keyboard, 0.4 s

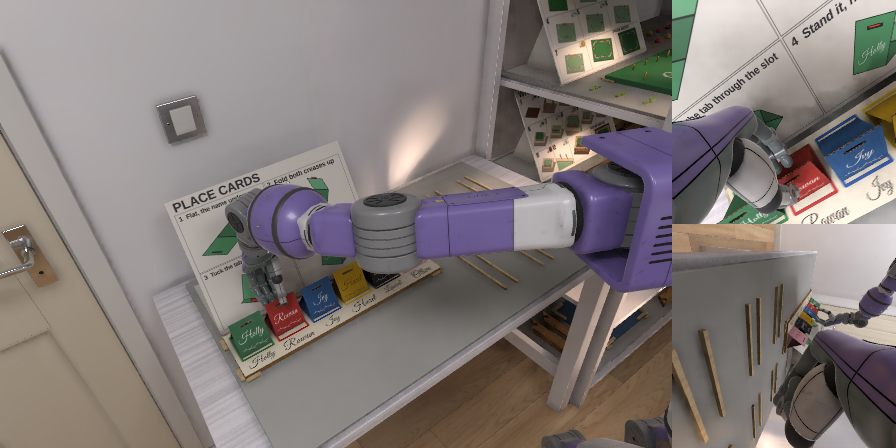R 478 629 902, -52 50 70, -79 5 -62, 0, tips 22 44 80, 17 46 124, 6 44 74, -10 40 66. L -179 647 658, 26 88 -39, 49 -47 -73, 21, tips 15 -29 124, 21 -65 125, 4 -65 125, -12 -66 121. Base. Camera 1531, -5 58 81, 100 9 0

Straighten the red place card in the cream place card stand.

L> d2 r2 s3 x10 thumb 0 -5 0 index 0 4 0 middle 0 7 0 ring 0 3 0
